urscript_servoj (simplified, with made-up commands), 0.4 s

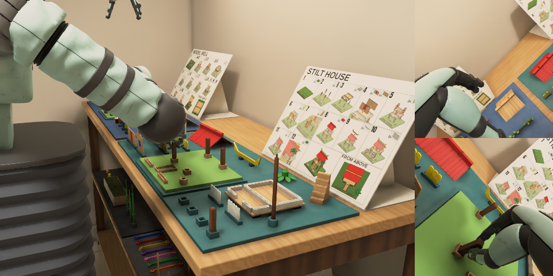R joints 55 12 -69 100 58 -126 130, 411 51 74, 2 -5 -100, 100 -6 2, 4, tips 14 27 105, 13 50 105, 5 37 57. L joints -12 98 47 115 125 -98 58, 375 417 410, 0 0 -100, -100 0 0, 81, tips 13 10 103, 18 -89 104, 3 -90 105. Torso joints 304. Base. Camera 77 -902 388, 40 87 -28, 91 -41 0
right: servoj([0.9617, 0.2126, -1.2015, 1.7513, 1.0070, -2.2011, 2.2736])
right: rq_move(242)
right: set_thumb([0.014, 0.027, 0.105])
right: set_index([0.013, 0.050, 0.105])
right: set_middle([0.005, 0.037, 0.057])
left: servoj([-0.2072, 1.7111, 0.8202, 2.0076, 2.1753, -1.7177, 1.0198])
left: rq_move(0)
left: set_thumb([0.013, 0.010, 0.103])
left: set_index([0.018, -0.089, 0.104])
left: set_middle([0.003, -0.090, 0.105])
set_torso([0.304])
set_base([0.000, 0.000, 0.0000])

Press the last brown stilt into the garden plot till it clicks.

right: rq_move(205)
right: set_thumb([0.014, 0.020, 0.105])
right: set_index([0.013, 0.059, 0.105])
right: set_middle([0.005, 0.037, 0.059])
